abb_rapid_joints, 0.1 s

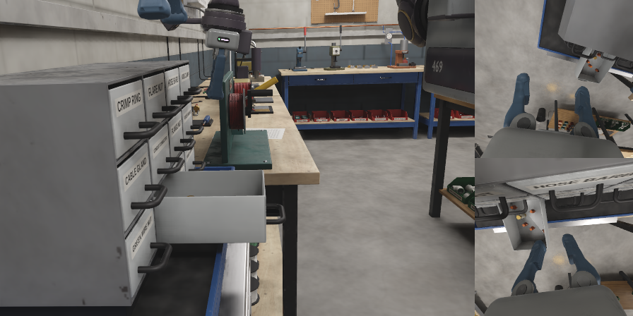R joints 157 -5 13 108 1 -38 5, 412 -130 192, 17 3 -99, 16 -99 -1, 27. L joints 158 -2 11 87 6 -71 5, 426 161 294, 0 0 -100, 0 -100 0, 72. Torso joints 630. Camera 348 549 261, 4 -96 -26, -100 -4 -3
T_ROB_R: MoveAbsJ [156.7,-5.4,13.5,108.0,1.2,-38.3,4.7], vmax, fine, tool0;
T_ROB_R: g_MoveTo 27.0;
T_ROB_L: MoveAbsJ [158.0,-2.3,11.0,86.6,6.2,-71.4,5.1], vmax, fine, tool0;
T_ROB_L: g_MoveTo 72.0;
Set_torso [630.0];

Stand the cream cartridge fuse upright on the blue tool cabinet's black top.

T_ROB_R: MoveAbsJ [154.5,-10.6,21.3,113.4,2.0,-23.2,8.3], vmax, fine, tool0;
T_ROB_L: MoveAbsJ [158.1,-2.3,11.0,86.6,6.2,-71.3,5.2], vmax, fine, tool0;
